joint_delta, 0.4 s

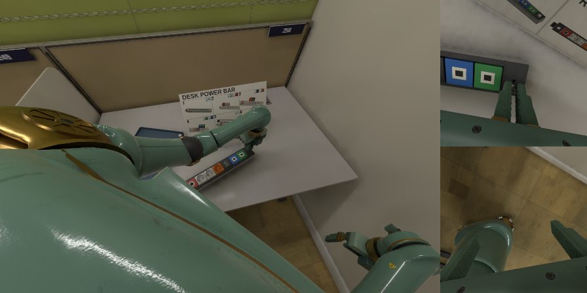R joints 5 -1 14 104 130 132 118, 358 -311 801, 0 0 -100, 0 -100 0, 110. L joints 38 8 -28 69 62 -118 129, 512 173 826, 0 0 -100, 92 -39 0, 8. Torso joints 398. Base. Head 37 56. Camera 103 43 1423, 45 34 -83, 61 -80 0

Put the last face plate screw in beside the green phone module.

L500503496485489525482492 B500500500
